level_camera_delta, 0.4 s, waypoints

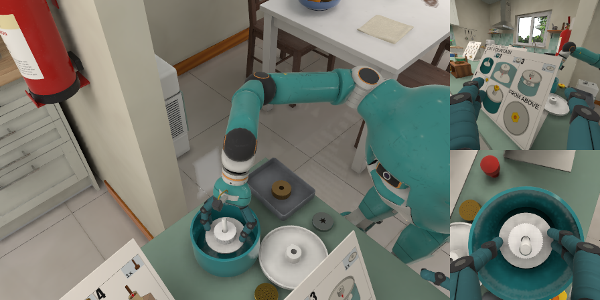R -34 803 478, -17 93 -33, -90 -1 44, 75, tips 0 -45 145, 12 44 147, -12 51 146. L 318 664 218, -97 7 23, 23 -5 97, 126, tips 0 75 145, 12 -74 147, -12 -74 147. Base. Camera 1743, -3 73 68, 100 5 0

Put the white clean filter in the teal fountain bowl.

R500498500500500500497t500499500i500501500m500493500 L500500500 B500500500
